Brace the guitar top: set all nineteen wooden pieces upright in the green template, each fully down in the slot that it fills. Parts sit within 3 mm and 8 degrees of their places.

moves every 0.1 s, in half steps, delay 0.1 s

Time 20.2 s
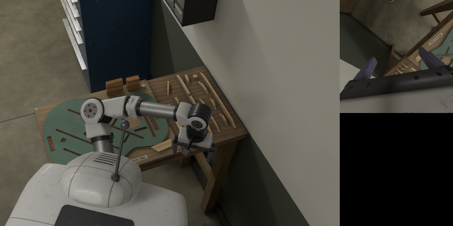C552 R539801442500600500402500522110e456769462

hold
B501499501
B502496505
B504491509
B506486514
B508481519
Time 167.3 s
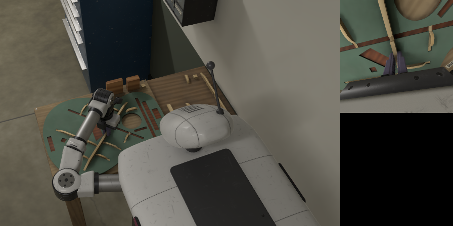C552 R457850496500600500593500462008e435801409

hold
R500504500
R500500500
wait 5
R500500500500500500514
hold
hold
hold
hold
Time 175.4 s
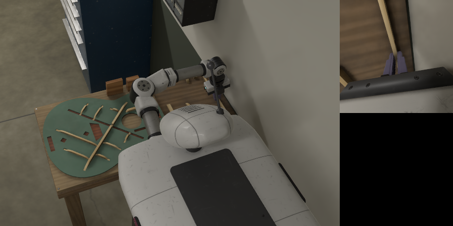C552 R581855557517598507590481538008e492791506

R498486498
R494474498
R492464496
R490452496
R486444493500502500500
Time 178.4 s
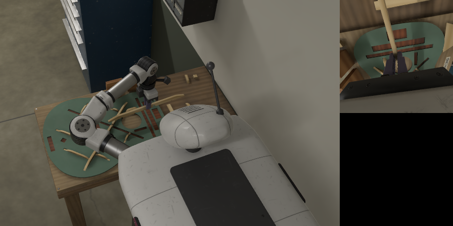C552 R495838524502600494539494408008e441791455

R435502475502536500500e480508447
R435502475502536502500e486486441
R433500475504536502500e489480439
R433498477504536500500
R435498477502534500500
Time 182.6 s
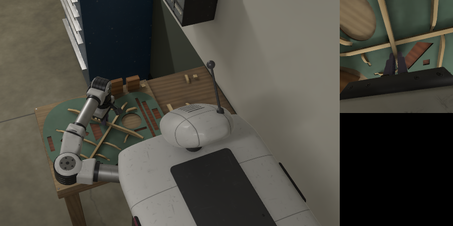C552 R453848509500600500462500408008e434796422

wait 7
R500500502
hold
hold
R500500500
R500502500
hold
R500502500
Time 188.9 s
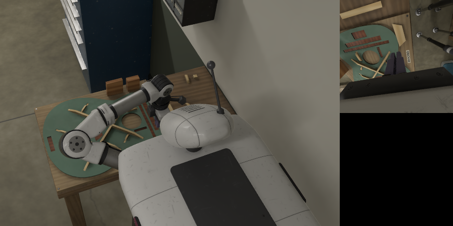C552 R512817485499600501543501410003e442768431

R522490489500490498500e499506522
R514494493
R506498496498498500500
R502500500
hold
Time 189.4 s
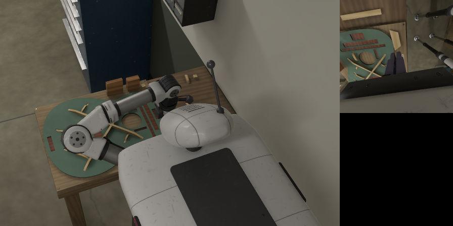C552 R517815483500600500549500413003e442768434

hold
hold
R500508500e500508498
R500520500e500522498
R500534500e500536498
R500544500e500544500
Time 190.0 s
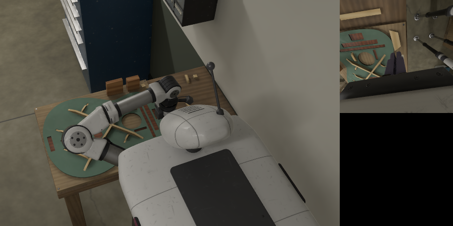C552 R517818483500600500549500413003e442772434

R500554500e498550500
R500556500e498550500
R500552500e498548500
R500544500e500544500
R500542500e500544500
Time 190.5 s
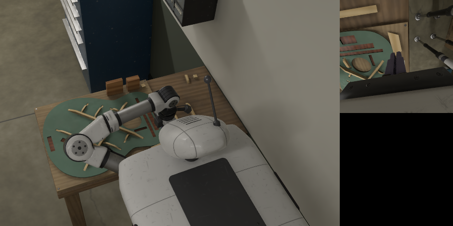C552 R517832483500600500549500413003e442785434

R500544500e500544500
R500546500e498544500
R500540500e500542500
R500538500e500542498
R500534500e502542498
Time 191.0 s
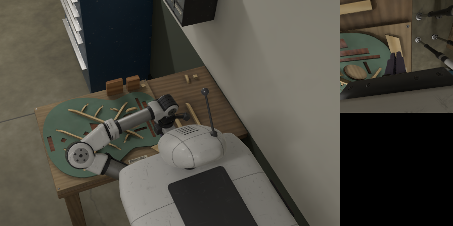C552 R517844483500600500549500413003e442797434

R500522500e500530498
hold
hold
hold
hold
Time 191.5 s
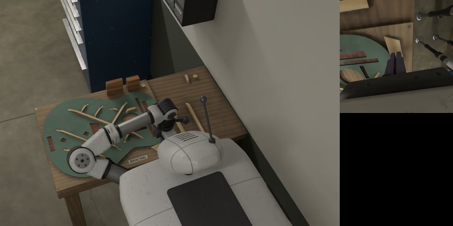C552 R517847483500600500549500413003e442801434

hold
R500502500
R500506500
R500510500
R500510500
R500510500
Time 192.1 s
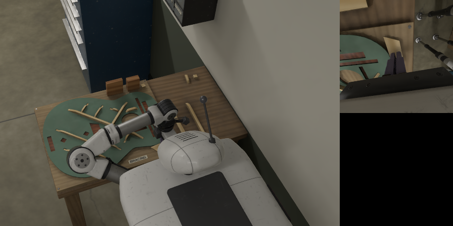C552 R517849483500600500549500413003e442801434

R500508500
R500506500
R500506500
R500506500
hold
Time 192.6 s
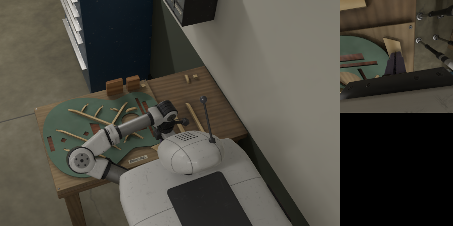C552 R517851483500600500549500413003e442802434

R500504500
hold
R500500500
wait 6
R500502500
R502502498
R504504494
R504504492
R506504490500500500500
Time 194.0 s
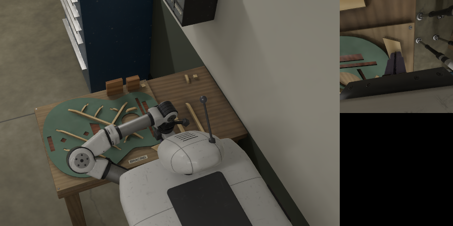C552 R517851483500600500549500413003e442802434

R507504488
R507504488
R504502490
R504502492
R504502494
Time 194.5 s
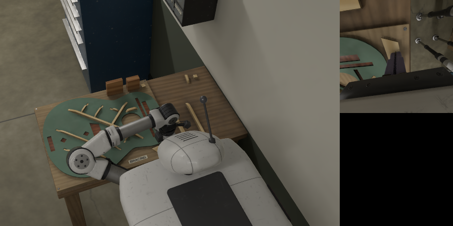C552 R518851480500600500549500413003e442801433

R502502496
hold
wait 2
R502504498
R502502496
R504502494
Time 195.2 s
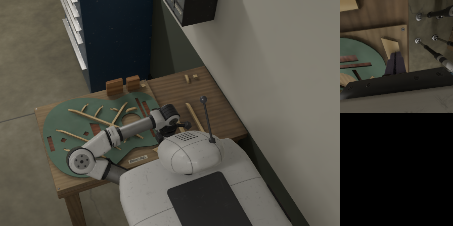C552 R519851479500600500549500413003e442801433

R502504494
hold
hold
R500498500
R500494500500500500538
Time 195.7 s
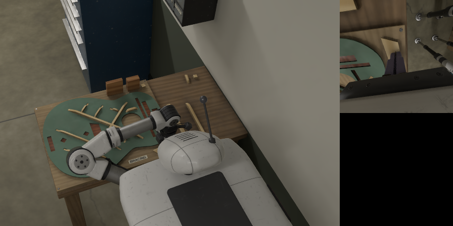C552 R519851479500600500549500413003e442801433

R500494502
R500494506
R500496510
R500498510
R500500506
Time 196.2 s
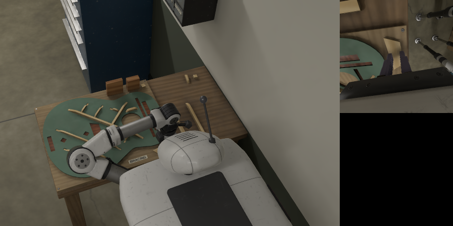C552 R519850480500600500549500413040e443800434

hold
hold
R500500500500498498500
R500504498
R500506498
R502506500
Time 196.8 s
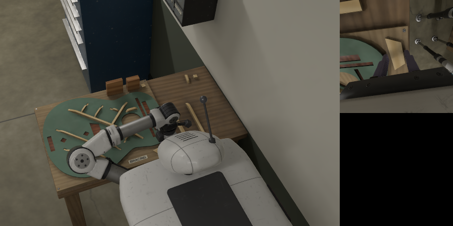C552 R519850480501600500550500413041e442801434

R502508500
R500508500
R498506500
R500504500
R500502500
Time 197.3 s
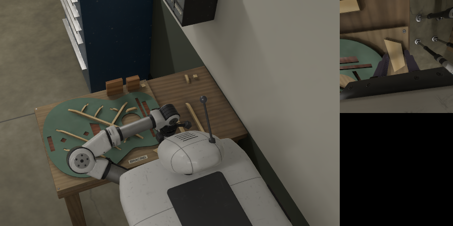C552 R519852480501600500550500413041e442801434

hold
R500500500500500500460
R500500500
hold
hold
hold
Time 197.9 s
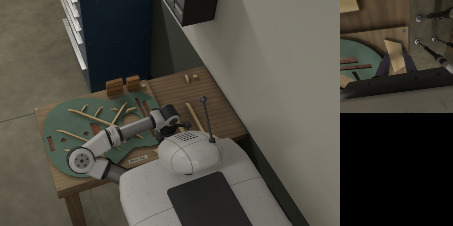C552 R519852480501600500550500413034e442801434

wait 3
R500492500
R500484500
R500474500
R498466500500498500500
R486464503500492500500
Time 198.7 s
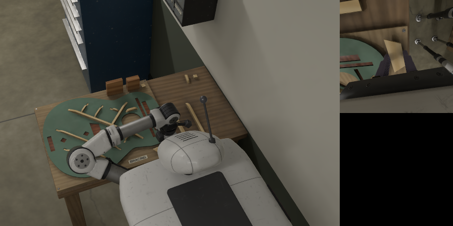C552 R519847480501600501550500413034e443800433

R470468507498484500500
R455480512498476500500
R445494514500470500500
R441500516500466502500
R439500515500466502500
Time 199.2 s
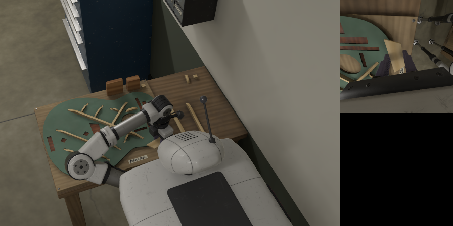C552 R507842483501600500569499427034e442801424

R439500517502466502500
R439500515502466500500
R439500513500466500500
R441500514500468500500
R441500516500468502500
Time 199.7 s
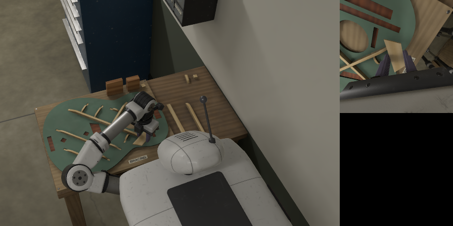C552 R493842487501600500586499450034e442802414

R441500516500466502500
R439500515500466500500
R439500513500466500500
R439500513500466502500
R439498515502466502500
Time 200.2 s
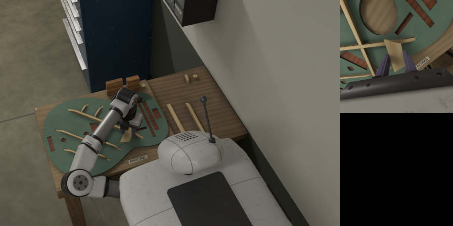C552 R475842492500600500598500482034e443800410

R441498516502468500500
R441498516500468500500
R439500517500466502500
R439500517500466502500e496506506
R441502516500468500500e488524511
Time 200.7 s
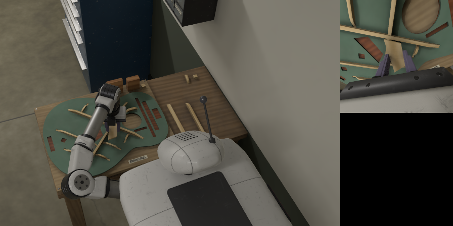C552 R461842497500600501599500510034e443800410

R443502514500468500500e490518510
R447502512500472502500
R458504510500476502500
R470516509500482500500
R480524505500488500500
